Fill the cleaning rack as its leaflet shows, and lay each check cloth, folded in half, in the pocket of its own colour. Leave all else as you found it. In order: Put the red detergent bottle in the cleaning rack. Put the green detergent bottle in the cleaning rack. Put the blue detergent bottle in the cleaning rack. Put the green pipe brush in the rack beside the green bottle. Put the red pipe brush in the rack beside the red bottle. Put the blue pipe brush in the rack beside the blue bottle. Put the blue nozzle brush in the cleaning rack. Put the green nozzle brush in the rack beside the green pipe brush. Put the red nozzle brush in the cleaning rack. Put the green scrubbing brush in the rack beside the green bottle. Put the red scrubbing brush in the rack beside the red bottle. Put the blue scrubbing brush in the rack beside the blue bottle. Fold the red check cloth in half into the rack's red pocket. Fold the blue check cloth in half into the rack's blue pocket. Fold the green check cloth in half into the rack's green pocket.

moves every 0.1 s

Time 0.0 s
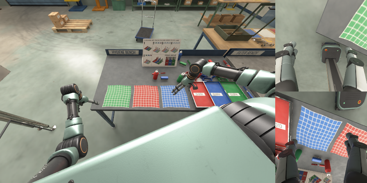C557 R588649352500600500407500464126t500425646i512574647m488574647e628562289 L402672326500600500593500536126t500575645i512426647m488426647e430621252 E479557

R500498498 L499499499
E490497
E465491
E432483
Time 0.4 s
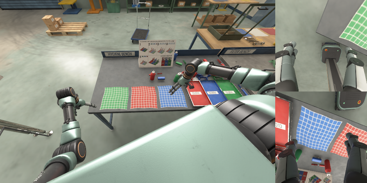C556 R583649356500600500408500460126t500425646i512574647m488574647e626563294 L398672322500600500592500540126t500575645i512426647m488426647e429621249 E477556

E404476
E392473
E401475
E429482
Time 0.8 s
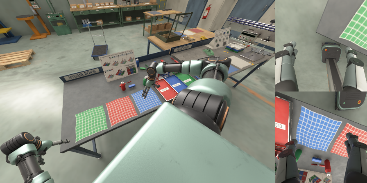C549 R520651377500600500435500424126t500425646i512574647m488574647e586565341 L369674265500600500565500576126t500575645i512426647m488426647e429623214 E450549

hold
hold
hold
hold
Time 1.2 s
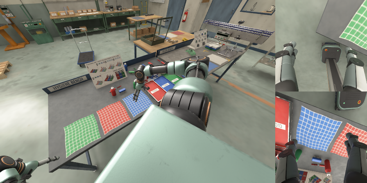C548 R506652378500600500443500418126t500425646i512574647m488574647e575565348 L367674252500600500557500582126t500575645i512426647m488426647e431623207 E445548

hold
hold
R500498497t500501500i500499500m500499500 L501499499t500499500i500501500m500501500
R494498494501498502500t500509500i500491500m500491500 L501497500502502501500t500491500i500509500m500509500
R487498490501496503500t500512500i500488500m500488500 L502494502503503502500t500488500i500512500m500512500
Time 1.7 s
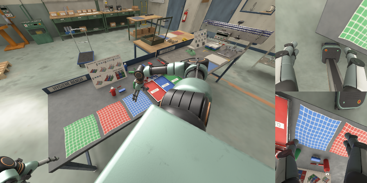C548 R504652377498600500444499417120t500431646i512568647m488568647e575567348 L367674253499600501559500581121t500570646i512432647m488432647e432624206 E445548

R479497484502494505500t500511499i500489499m500489499 L502491504504505503500t500489500i500511500m500511500
R471496480502493506500t500508499i500490499m500490499 L503488506505507504500t500492500i500511500m500511500
R466496478502492507500t500506500i500489500m500489500 L502486506506508505500t500493500i500511500m500511500
R463497477502491508500t500506500i500495500m500495500 L502486506507508505500t500494500i500509500m500509500
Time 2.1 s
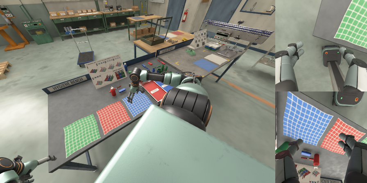C548 R491651369489599502454497411095t500442646i512554647m488554647e573586342 L367669256493599509567498574095t500558646i512446647m488446647e435625205 E445548

R462497476503491508500t500506500i500495500m500495500 L502486507507509505500t500494500i500504500m500504500
R462496477503491508500t500501500i500499500m500499500 L503486507506509505500t500499500i500500499m500500499
R461496477503490508500t500504501i500491500m500491500 L503486507506509505500t500495501i500507500m500507500
R462497477503491508500t500501500i500498500m500498500 L502486507507508504500t500500499i500501500m500501500
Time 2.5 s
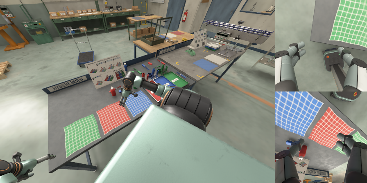C548 R476650361479598503466496406089t500445646i512551647m488551647e563607333 L368664259488598518575497566089t500555646i512449646m488449646e438627204 E445548

R462497476502491508500t500506500i500495500m500495500 L503486507507508504500t500496499i500504500m500504500
R463496477502491508500t500502499i500503500m500503500 L503486507507508505500t500499499i500498500m500498500
R463496477503491508500 L503486508507509505500
R462497477503491508500i500503500m500503500 L502486507507509505500
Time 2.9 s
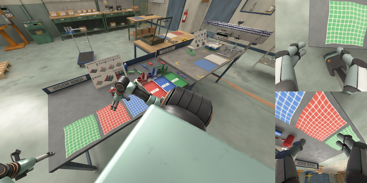C548 R457648351465594503481496402084t500449645i512550647m488550647e548622321 L369657264484594531584496554085t500552645i512450647m488450647e440628203 E445548

R462497477502491508500i500501500m500501500 L502486507507508505500
R463497477502491508500 L503486507507508505500
R463497477503491508500 L503486507507509505500
R463497478503491508500 L503486507506509505500
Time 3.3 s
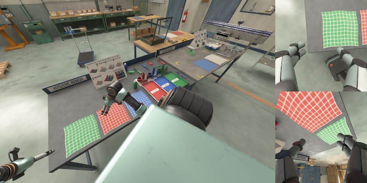C548 R443648342456590501493497400084t500449645i512550647m488550647e531630307 L370652267482589541590498544085t500552645i512450647m488450647e441629201 E445548

R467497480502492507500 L502488506506507504500
R473498484502493506500 L502489506505506503500
R481498488501495505500 L502492504504505502500
R488499492501497503500 L502494503503503502500
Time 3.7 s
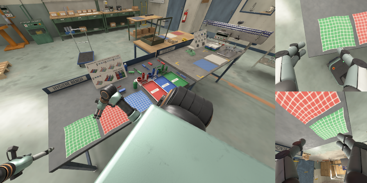C548 R430647335448585498504500400084t500449645i512550647m488550647e521631297 L371647270482585549594499535085t500552645i512450647m488450647e441629200 E445548

R494499496 L502497501
R499498498500499501500
hold
hold
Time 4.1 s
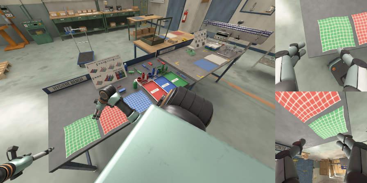C548 R429647334447585497505500400084t500449645i512550647m488550647e519631296 L371647271482585550594500535085t500552645i512450647m488450647e442629199 E445548

hold
hold
L501498499500501500500
R502499499
hold
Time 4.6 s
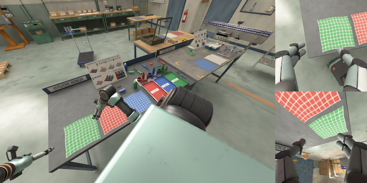C548 R429647334447585497505500400084t500449645i512550647m488550647e520631296 L371647271482585550594500534085t500552645i512450647m488450647e441629199 E445548

R501499499 L501499499
hold
hold
B501498498
B503491494
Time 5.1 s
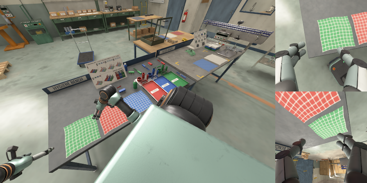C548 R429647334447585497505500400084t500449645i512550647m488550647e520631296 L371647271482585550594500534085t500552645i512450647m488450647e441629200 E445548

B507480487
B511469480
B514460473
B515452468
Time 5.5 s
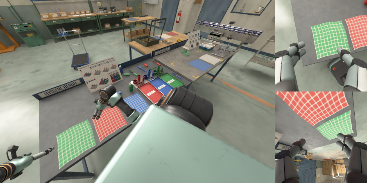C548 R429647335447585498505500400084t500449645i512550647m488550647e520631298 L371647272482585550594499534085t500552645i512450647m488450647e442629201 E445548

B518445463
B519441460
B520437458
B520436457
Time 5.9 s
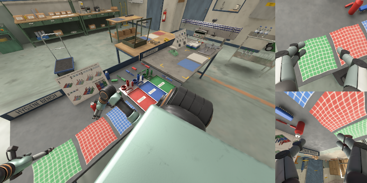C548 R429647334447585497505500400084t500449645i512550647m488550647e520631296 L371647271482585550594499534085t500552645i512450647m488450647e442629200 E445548

B520436457
B520438457
B518442461
B517447464
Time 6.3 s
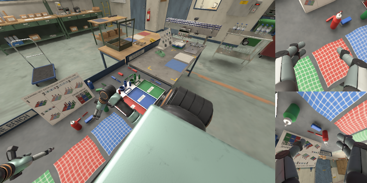C548 R429647334447585497505500400084t500449645i512550647m488550647e520631295 L371647270482585550594500534085t500552645i512450647m488450647e442629198 E445548

B515455469
B513463475
B509472481
B506483488
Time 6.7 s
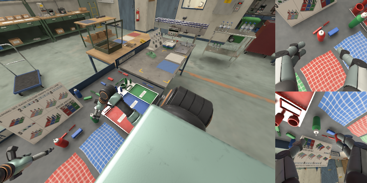C548 R429647333447585497505500400084t500449645i512550647m488550647e519631294 L371647270482585550594500534085t500552645i512450647m488450647e441629197 E445548

hold
hold
hold
hold
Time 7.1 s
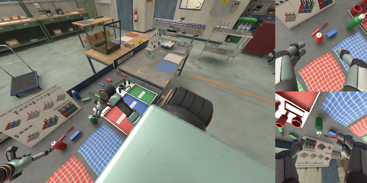C548 R429647334447585497505500400085t500449645i512550647m488550647e520631296 L371647270482585550594500534085t500552645i512450647m488450647e442629199 E445548

hold
hold
hold
hold
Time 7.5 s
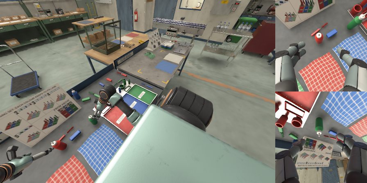C548 R429647334447585497505500400085t500449645i512550647m488550647e519631295 L371647270482585550594500534085t500552645i512450647m488450647e441629199 E445548

hold
E502500
E518502
E547505
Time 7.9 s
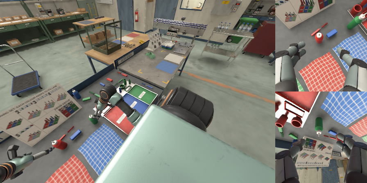C548 R431647336447585498504500400085t500449645i512550647m488550647e521631296 L372647273483585551595500532085t500552645i512450647m488450647e441629200 E446548

E582508
E609510
E621511
E616511
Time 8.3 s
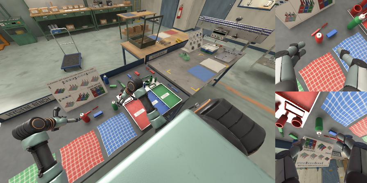C550 R469646353449585516471500404085t500449645i512550647m488550647e541631286 L393646313500585553600500500085t500552645i512450647m488450647e434628222 E465550

E594509
E558505
hold
hold
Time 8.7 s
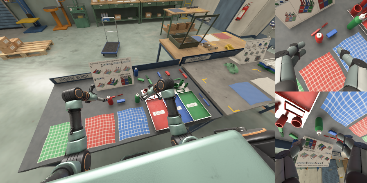C552 R516645357459585533438500422085t500449645i512550647m488550647e558630268 L431646348520585549593500463085t500552645i512450647m488450647e436628248 E487552

hold
hold
hold
hold
R499504501 L501504501
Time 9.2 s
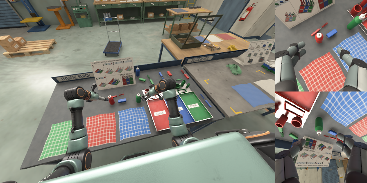C552 R519646357459585534436500423085t500449645i512550647m488550647e559630267 L433646350521585549592500461085t500552645i512450647m488450647e436628249 E488552

R496509504 L502509504
R494515507 L503515507
R493519509 L503519509
R492522510 L503523510
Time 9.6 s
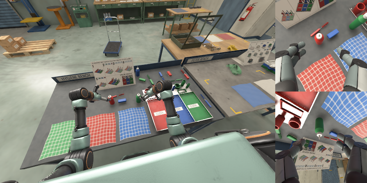C552 R516653361459585534436500423085t500449645i512550647m488550647e556630267 L434653353521585549592499461085t500552645i512450647m488450647e438627250 E488552

R491523511 L503524511
R490524511 L504525511
R490525511 L504525511
R491525511 L504525512
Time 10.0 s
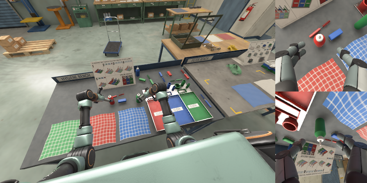C552 R512664366459585534436500423084t500449645i512550647m488550647e553629269 L436664359521585549592500461085t500552645i512450647m488450647e439627253 E488552

R491524511 L504524512
R489524510 L505524512500499501500
R489523509 L505523512
R490521508 L505520511
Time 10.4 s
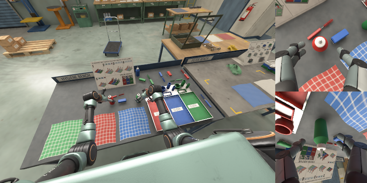C552 R507675370459585534436500423084t500449645i512550647m488550647e549628272 L438675364520585548592500461085t500552645i512450647m488450647e441625257 E488552

R492518506 L505516509
R494512504 L504512506
R496508502 L502507503
R498503501 L501503501
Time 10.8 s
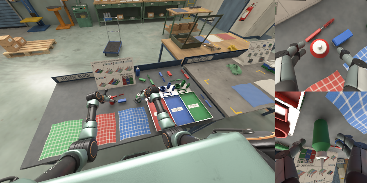C552 R505680372459585534436500423084t500449645i512550647m488550647e547627275 L439680367520585549592500461085t500552645i512450647m488450647e441623260 E488552

hold
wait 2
Rt500506500i500495500m500495500 Lt500494500i500505500m500505500
R500499499
Ri500495500m500495500 Li500505500m500505500
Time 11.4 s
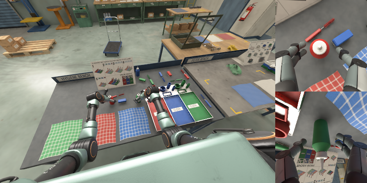C552 R505680373459585534436500423077t500453645i512547647m488547647e547627275 L439680367520585549592500461078t500548645i512453647m488453647e441623260 E488552

Ri500495500m500495500 Li500505500m500505500
Ri500495500m500495500 Lt500499500i500505500m500505500
Rt500501500i500495500m500495500 Lt500498500i500505500m500505500
Rt500503500i500495500m500495500 Lt500497500i500505500m500505500
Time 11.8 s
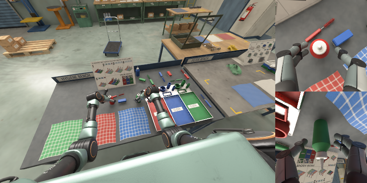C552 R505680373459585534436500423070t500454645i512542647m488542647e547627275 L439680367520585549592500461071t500546645i512458647m488458647e441623260 E488552

Rt500505500i500495500m500495500 Lt500495500i500505500m500505500
Rt500505500i500495500m500495500 Lt500495500i500505500m500505500
Rt500505500i500495500m500495500 Lt500495500i500505500m500505500
Rt500505500i500495500m500495500 Lt500495500i500505500m500505500
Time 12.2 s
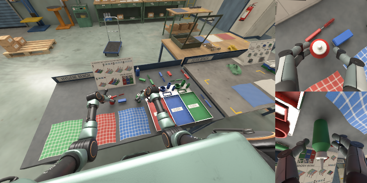C552 R505680373459585534436500423059t500460645i512536647m488536647e547627275 L439680367520585549592500461060t500540645i512464647m488464647e441623260 E488552

Rt500505500i500495500m500495500 Lt500495500i500505500m500505500
Rt500505500i500495500m500495500 Lt500495500i500505500m500505500
Rt500505500i500495500m500495500 Lt500495500i500501500m500505500
Rt500504500i500495500m500495500 Lt500495500i500499500m500505500
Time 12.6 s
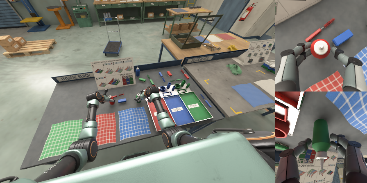C552 R505680373459585534436500423048t500466645i512531647m488531647e547627275 L439680367520585549592500461049t500534645i512468647m488469647e441623260 E488552

Rt500504500i500495500m500495500 Lt500495500m500501500
Rt500504500i500495500m500495500 Lt500495500
Rt500502500i500498500m500498500 Lt500495500m500499500
Rt500507498i500495498m500495498 Lt500495500
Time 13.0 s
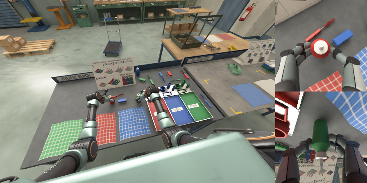C552 R505680373459585534436500423043t500468645i512528647m488528647e547627275 L439680367520585549592500461044t500529646i512467647m488469647e441623260 E488552

Rt500512497i500491497m500491497 Lt500498499i500503499m500504499
Rt500513497i500490497m500490497 Lt500494498i500507499m500509498
Rt500513497i500490498m500490498 Lt500490497i500511498m500513497
Rm500490498 Lt500488496
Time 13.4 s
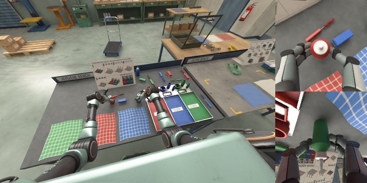C552 R505680373459585534436500423041t500469645i512527646m488527646e547627275 L439680367520585549592500461041t500528645i512469646m488470646e441623260 E488552

Lt500487496i500509498m500512497
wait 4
L501498499
hold
hold
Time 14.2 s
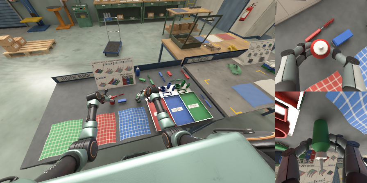C552 R505680373459585534436500423041t500469645i512527646m488527646e547627275 L439680367520585549592500461041t500527645i512469646m488471646e441623260 E488552

hold
R501490499 L500489499
R501481499 L500479499
R503471501 L498470497
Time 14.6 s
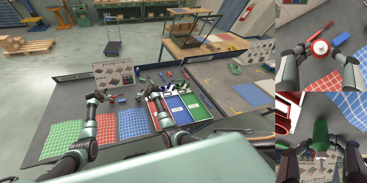C552 R505675372459585534436500423041t500469645i512527646m488527646e547627274 L439675367520585549592500461041t500527645i512469646m488471646e442623260 E488552

R506464503 L495465494
R511463506 L490464491
R514465508 L487465489
R516467509 L485467488
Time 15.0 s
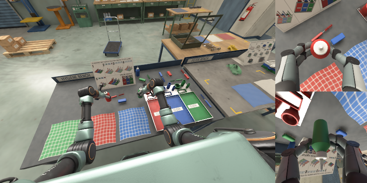C552 R510661376459585534436500423041t500469645i512527646m488527646e550626278 L435660364520585549592500462041t500527645i512469646m488471646e439624258 E488552

R516467509 L485468488
R513475506 L488475490500501500500
R509483504 L493483493
R505491501 L496491496
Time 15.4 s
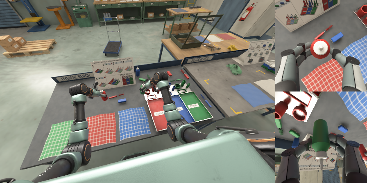C552 R515652379459585534436500423041t500469645i512527646m488527646e554624283 L430651360520585549592500461041t500527645i512469646m488471646e434624257 E488552

L499496498
R500498499
hold
hold
B501495500
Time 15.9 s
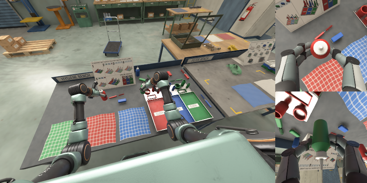C552 R515651379459585534436500423041t500469645i512527646m488527646e554624284 L430651360521585549592500461041t500527645i512469646m488471646e434624257 E488552

B502486500
B503476500
B504467500
B505458500
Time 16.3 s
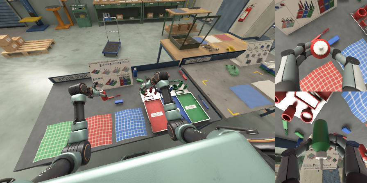C552 R515651379460585534436500423041t500469645i512527646m488527646e554624283 L431651360521585549592500461041t500527645i512469646m488471646e433624257 E488552

B506450500
B507443500
B508438499
B508435499
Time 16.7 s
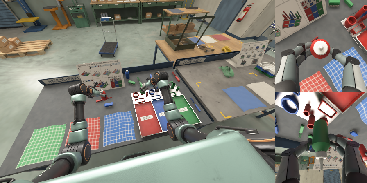C552 R515651379459585534436500423041t500469645i512527646m488527646e551624283 L430651360521585549592500461041t500527645i512469646m488471646e431624256 E488552

B508433500
B508430500
B508430500
B508433500
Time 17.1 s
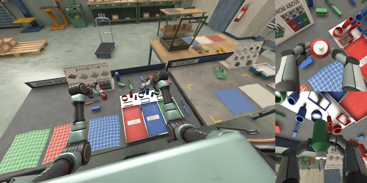C552 R515651379459585534436500423041t500469645i512527646m488527646e551624282 L430651360521585549592500461041t500527645i512469646m488471646e430624255 E488552

B508435500
B508440499
B507444499
B506452500
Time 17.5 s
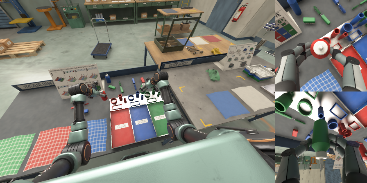C552 R514651379459585534436500423041t500469645i512527646m488527646e551624282 L430651360520585548592500461041t500527645i512469646m488471646e431624256 E488552

B505461500
B504469500
B503477500
B501488500
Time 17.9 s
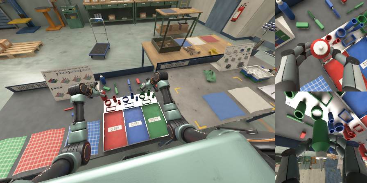C552 R514651379459585534436500423041t500469645i512527646m488527646e553624283 L429651360520585549592500461041t500527645i512469646m488471646e433624256 E488552

hold
hold
hold
hold
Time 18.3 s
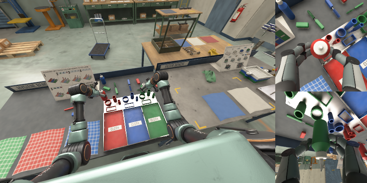C552 R515651379459585534436500423041t500469645i512527646m488527646e555624284 L430651360521585549592500461041t500527645i512469646m488471646e435624257 E488552

hold
hold
R501503501 L501503501
R499507504 L499508503
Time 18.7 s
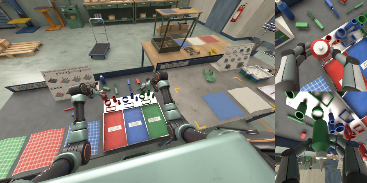C552 R515653379459585534436500423041t500469645i512527646m488527646e554624284 L430653361521585548592500461041t500527645i512469646m488471646e434624257 E488552

R498512508 L498513506
R498516510 L498516508
R499519509 L499519507
R500519507 L500519505
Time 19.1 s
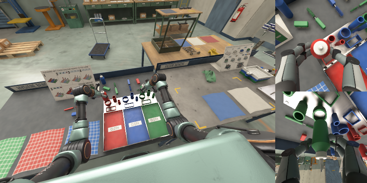C552 R514660384459585534436500423041t500469645i512527646m488527646e554622286 L429660364521585548592500461040t500527645i512469646m488471646e434623258 E488552

R500520503 L500520502
R500520500 L500519500
R500516498 L500516498
R500510498 L500510498
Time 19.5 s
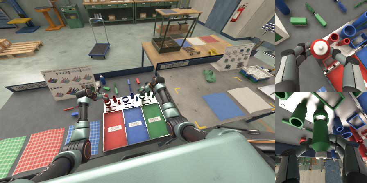C552 R514668385459585534436500423040t500469645i512527646m488527646e554622286 L429668365521585549592500461040t500527645i512469646m488471646e434623258 E488552

hold
hold
hold
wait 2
R500498498 L499499498
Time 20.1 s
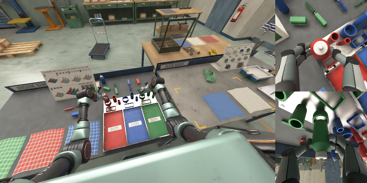C552 R514669385459585534436500423040t500469645i512527646m488527646e554622286 L429669365521585549592500461040t500527645i512469646m488471646e434624258 E488552

hold
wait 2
R500499498 L500499499
R499501498 L500501498
R499503498 L499503498
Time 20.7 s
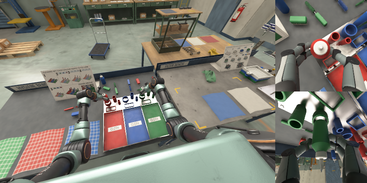C552 R514670384459585534436500423040t500469645i512527646m488527646e553622286 L429670365521585549592500461040t500527645i512469646m488471646e434624258 E488552

R500504498 L499504498
R500504499 L500504499
R500504499 L501504499
R500504499 L501504499
